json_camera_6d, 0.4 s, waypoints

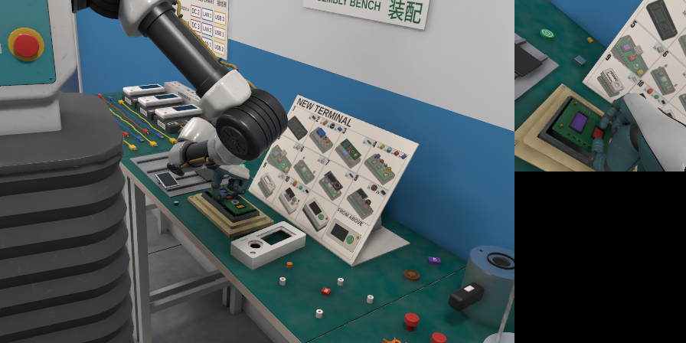R -72 70 1285, -7 90 43, 82 -19 54, 8, tips 18 30 107, 18 62 109, 6 45 63, -10 43 56, -22 42 51. Base. Camera 625, 5 -91 -41
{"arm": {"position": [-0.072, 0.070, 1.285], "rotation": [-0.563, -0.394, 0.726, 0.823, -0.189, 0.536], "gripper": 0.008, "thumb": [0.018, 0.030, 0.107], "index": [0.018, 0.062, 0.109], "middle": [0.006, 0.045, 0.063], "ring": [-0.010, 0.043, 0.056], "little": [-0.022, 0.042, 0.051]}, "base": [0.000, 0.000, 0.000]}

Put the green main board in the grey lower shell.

{"arm": {"position": [-0.072, 0.079, 1.289], "rotation": [-0.563, -0.394, 0.726, 0.823, -0.190, 0.536], "gripper": 0.000, "thumb": [0.018, 0.036, 0.103], "index": [0.019, 0.054, 0.105], "middle": [0.006, 0.045, 0.063], "ring": [-0.010, 0.043, 0.056], "little": [-0.022, 0.042, 0.050]}, "base": [0.000, 0.000, 0.001]}
